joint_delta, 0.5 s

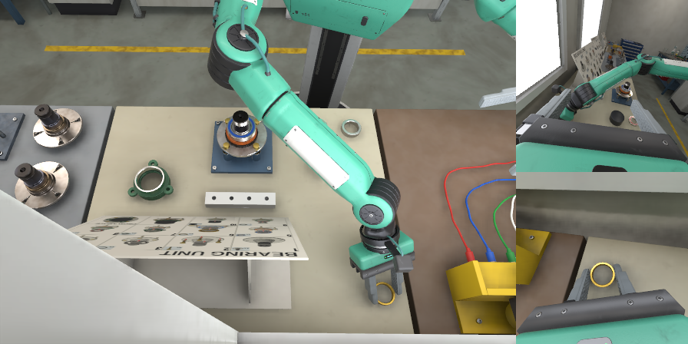R joints 86 -14 -107 54 -113 40 45, 718 277 17, 51 42 -75, 63 -78 0, 44. L joints 14 66 12 118 -55 62 -36, 502 320 306, 40 -89 -24, -91 -41 3, 110. Torso joints 604. Camera 891 64 717, -43 -15 -89, -34 94 0

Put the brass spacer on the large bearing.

R541580504639475520550490 L501500499501500499501500
